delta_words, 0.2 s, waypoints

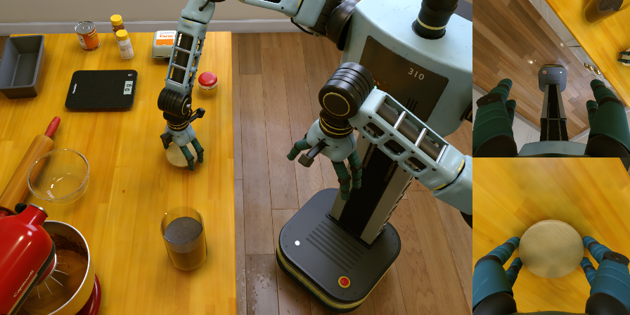R -157 1067 759, 0 100 0, 72 0 -69, 91, tips 19 -53 131, 19 54 131, -19 54 131, -19 -54 131. L 171 731 480, 0 100 0, -72 0 69, 112, tips 19 66 131, 19 -66 131, -19 -66 131, -19 66 131. Camera 2003, 0 82 57, 100 0 0

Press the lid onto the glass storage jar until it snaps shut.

R close 20t500530499i500454494m500454494r500546495 L right 0 tipaway 0
